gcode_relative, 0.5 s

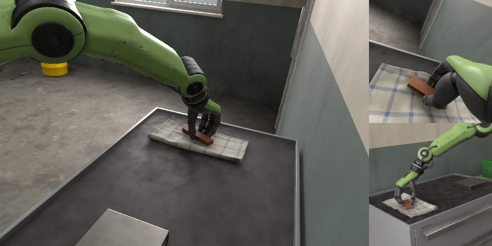R 623 -565 19, 4 9 -100, 93 -37 1, 20, tips 15 28 124, 21 63 125, 4 63 125, -13 62 121. Camera -32 -738 391, 85 28 -46, 35 -93 8

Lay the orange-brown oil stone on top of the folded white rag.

G91 G1 X-0.1 Y0.1 Z-0.5 A0.0 B0.0 C0.0 S32.5
M100 (thumb) 0.0 -15.4 2.2
M100 (index) 0.1 11.9 1.6
M100 (middle) -0.1 10.8 1.1
M100 (ring) -0.2 10.6 0.6
